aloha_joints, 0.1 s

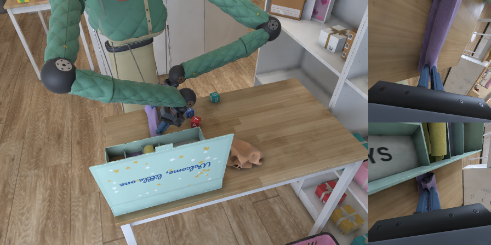R joints 79 20 -118 104 -103 102 100, 584 -88 39, -10 -63 -77, -12 -76 64, 6. L joints 56 41 -104 128 52 -41 82, 406 -47 39, -10 -63 -77, -12 -76 63, 7. Torso joints 836. Base. Camera 1492 -335 962, -67 28 -68, 42 91 -4
[0.983, 0.714, -1.810, 2.228, 0.902, -0.708, 1.436, 0.06, 1.371, 0.349, -2.060, 1.817, -1.804, 1.773, 1.743, 0.05, 0.836, 0.000, 0.000, 0.000]

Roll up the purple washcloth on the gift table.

[0.968, 0.745, -1.825, 2.206, 0.929, -0.588, 1.377, 0.05, 1.359, 0.304, -2.081, 1.768, -1.788, 1.820, 1.752, 0.04, 0.836, 0.000, 0.000, 0.000]
